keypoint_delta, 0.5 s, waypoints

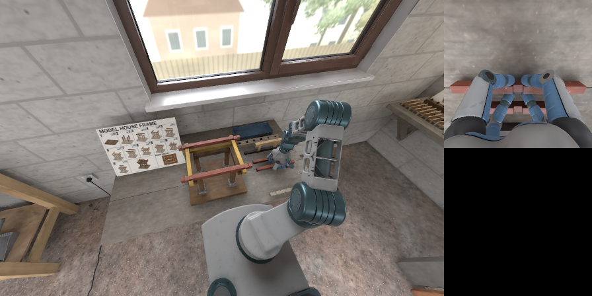R 344 808 500, 0 100 0, -85 0 52, 26, tips 0 -22 156, 22 0 157, 0 23 157, -23 0 157. Base. Head -14 52. Camera 830, 0 78 62, 100 0 0

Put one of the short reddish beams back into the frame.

R500482501488500508513500492t500507497i488500494m500488495r513500493 B500500500 E500500
